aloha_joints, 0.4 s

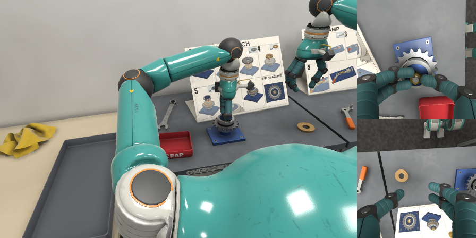R joints 138 89 -76 107 118 -108 -37, 439 -281 192, 0 0 -100, 0 100 0, 43, tips 0 -31 145, 12 30 146, -12 30 146. L joints 129 35 -71 86 -78 98 -113, 484 -46 82, 0 0 -100, -97 25 0, 11, tips 0 15 128, 12 -11 129, -12 -15 130. Torso joints 354. Base. Camera -152 200 515, 83 -10 -54, -16 -98 -7
[2.243, 0.605, -1.234, 1.501, -1.368, 1.707, -1.977, 0.09, 0.000, 0.015, 0.128, 0.012, -0.011, 0.129, -0.012, -0.015, 0.130, 2.408, 1.561, -1.321, 1.873, 2.061, -1.877, -0.646, 0.34, 0.000, -0.031, 0.145, 0.012, 0.030, 0.146, -0.012, 0.030, 0.146, 0.354, 0.000, 0.000, 0.000]

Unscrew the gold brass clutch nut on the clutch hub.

[2.270, 0.618, -1.278, 1.507, -1.341, 1.674, -1.132, 0.00, 0.000, 0.008, 0.125, 0.012, -0.005, 0.127, -0.012, -0.006, 0.126, 2.410, 1.560, -1.320, 1.872, 2.061, -1.878, -0.645, 0.35, 0.000, -0.031, 0.145, 0.012, 0.030, 0.146, -0.012, 0.030, 0.146, 0.354, 0.000, 0.000, 0.000]
